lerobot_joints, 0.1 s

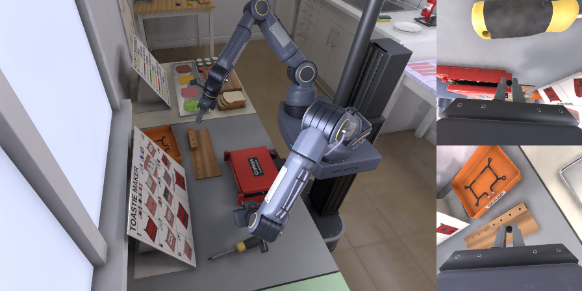R joints 4 37 18 103 119 -31 -98, 558 -136 931, 43 9 -90, -39 -88 -27, 12. L joints 21 47 -23 79 37 78 36, 470 336 880, 0 -71 -70, 100 1 0, 12. Torso joints 524. Base. Camera 662 840 1691, -14 -71 -69, -98 20 -1
{"right_j1.pos": 4.3, "right_j2.pos": 37.3, "right_j3.pos": 17.6, "right_j4.pos": 102.5, "right_j5.pos": 118.7, "right_j6.pos": -30.9, "right_j7.pos": -98.4, "right_grip.pos": 11, "left_j1.pos": 21.1, "left_j2.pos": 46.9, "left_j3.pos": -23.3, "left_j4.pos": 78.9, "left_j5.pos": 36.9, "left_j6.pos": 77.8, "left_j7.pos": 35.6, "left_grip.pos": 11, "t1.pos": 523.7, "forward.pos": 0.0, "left.pos": 0.0, "turn_left.pos": 0.0}

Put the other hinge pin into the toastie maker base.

{"right_j1.pos": 7.2, "right_j2.pos": 37.8, "right_j3.pos": 21.6, "right_j4.pos": 101.1, "right_j5.pos": 126.6, "right_j6.pos": -34.0, "right_j7.pos": -99.9, "right_grip.pos": 0, "left_j1.pos": 21.0, "left_j2.pos": 46.9, "left_j3.pos": -23.3, "left_j4.pos": 78.9, "left_j5.pos": 36.9, "left_j6.pos": 77.8, "left_j7.pos": 35.6, "left_grip.pos": 0, "t1.pos": 523.7, "forward.pos": -0.1, "left.pos": -0.1, "turn_left.pos": 0.0}
